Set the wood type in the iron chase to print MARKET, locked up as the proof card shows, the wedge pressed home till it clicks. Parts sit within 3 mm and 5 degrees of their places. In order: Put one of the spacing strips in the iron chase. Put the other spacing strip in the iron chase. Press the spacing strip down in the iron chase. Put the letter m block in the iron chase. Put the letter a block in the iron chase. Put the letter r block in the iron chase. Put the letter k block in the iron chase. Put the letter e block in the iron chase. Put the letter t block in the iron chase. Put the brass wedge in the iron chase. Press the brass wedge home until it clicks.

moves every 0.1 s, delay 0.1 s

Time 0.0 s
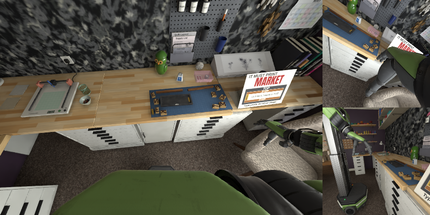C558 R640663307501600500500500600096t515488623i521606624m504606625r487607622e629557239 E501558

hold
B500500497
B500500489
B500500477
B500500466
R501500498 B500500455
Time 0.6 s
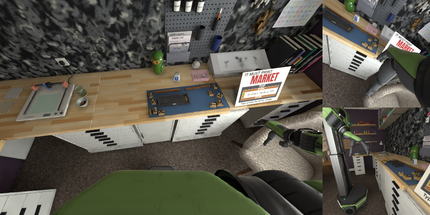C558 R640663307501600499500501600096t515488623i521606624m504606625r487607622e629557239 E501558

B500500446
B500500438
R500500499 B500500432
B500500426
B500500423
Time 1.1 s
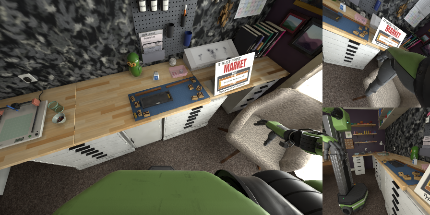C558 R640663307501600499500501600096t515488623i521606624m504606625r487607622e629558239 E501558

B500500420
B500500419
B500500421
B500500424
B500500427
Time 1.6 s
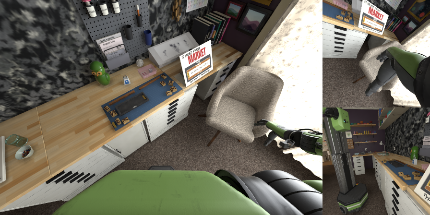C558 R640663307501600500500500600096t515488623i521606624m504606625r487607622e629558239 E501558

B500500433
B500500441
B500500450
B500500460
B500500470
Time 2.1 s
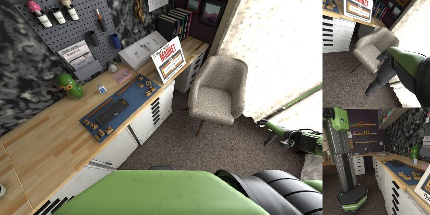C558 R640663307501600500500500600096t515488623i521606624m504606625r487607622e629558239 E501558

R499499501 B500500481
R499499502
B506500499
R499500501 B517500501
B529500500
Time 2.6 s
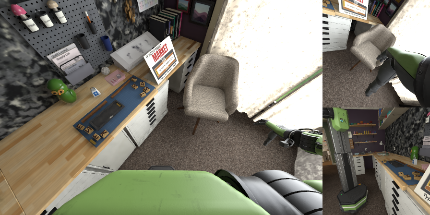C558 R640663308501600500500500600096t515488623i521606624m504606625r487607622e629558239 E501558

B540500500
B550500499
B558500499
B563500498
B565500498
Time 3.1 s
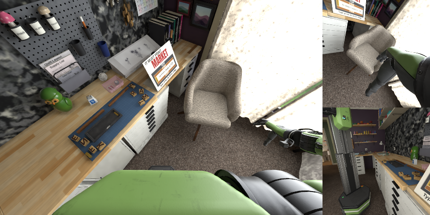C558 R640663307501600500500500600096t515488623i521606624m504606625r487607622e629557236 E501558

B566500498
B564500498
B561500498
B555500498
B546500499
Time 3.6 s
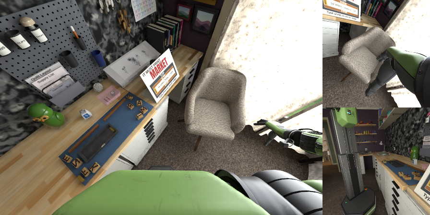C558 R640663307501600499500501600096t515488623i521606624m504606625r487607622e629557239 E501558

B535500499
B524500500
B512500500
B503500502
B499500506
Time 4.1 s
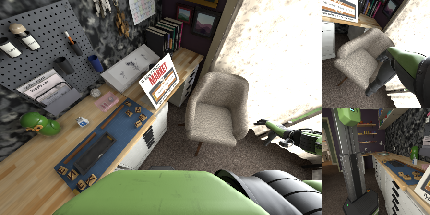C558 R640663307501600499500501600096t515488623i521606624m504606625r487607622e629557239 E501558

B499500513
B500500520
R499500503 B500500526
B500500531
B500500537
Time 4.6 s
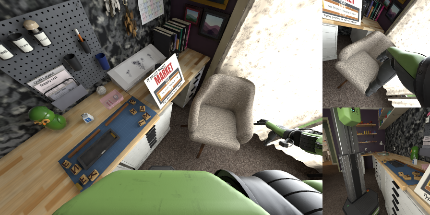C558 R640663307501600499500501600096t515488623i521606624m504606625r487607622e629557239 E501558

R499499499 B500500542
B500500547
R499500501 B500500552
B500500557
B500500561
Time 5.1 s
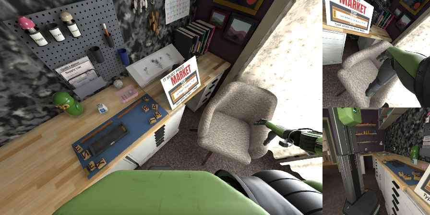C558 R640663307501600500500500600096t515488623i521606624m504606625r487607622e629557239 E501558

R499499500 B500500566
B500500570
B500500573
B500500577
B500500580
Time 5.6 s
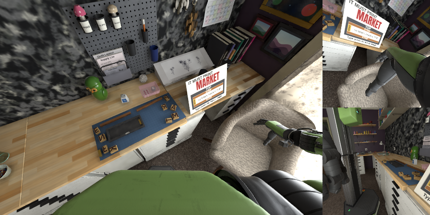C558 R640663308501600499500501600096t515488623i521606624m504606625r487607622e629557240 E501558

R499499501 B500500581
B500500583
B500500585
B500500587
B500500588
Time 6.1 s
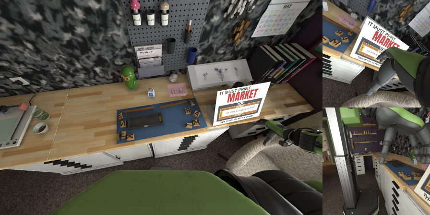C558 R640663308501600499500501600096t515488623i521606624m504606625r487607622e629557240 E501558

B500500588
B500500588
B500500587
B500500586
B500500585
